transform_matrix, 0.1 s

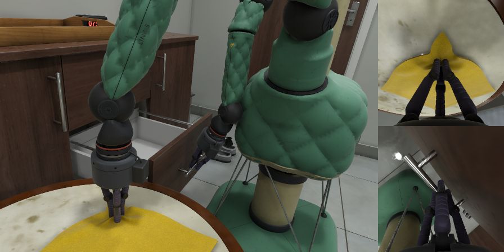R 288 149 421, 40 0 -91, 91 0 40, 19. L 290 565 519, 0 -1 -100, -28 -96 1, 7. Camera 2 898 912, 36 -84 -40, -90 -43 9
right matrix: 0.001 0.915 0.404 0.288 1.000 0.000 -0.002 0.149 -0.001 0.404 -0.915 0.421; gripper: 0.019
left matrix: 0.960 -0.281 -0.003 0.290 -0.281 -0.960 -0.007 0.565 -0.001 0.007 -1.000 0.519; gripper: 0.007

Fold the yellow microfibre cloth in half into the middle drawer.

right matrix: 0.001 0.915 0.403 0.287 1.000 -0.001 -0.001 0.149 -0.001 0.403 -0.915 0.422; gripper: 0.000
left matrix: 0.960 -0.281 -0.003 0.290 -0.281 -0.960 -0.007 0.565 -0.001 0.008 -1.000 0.520; gripper: 0.005
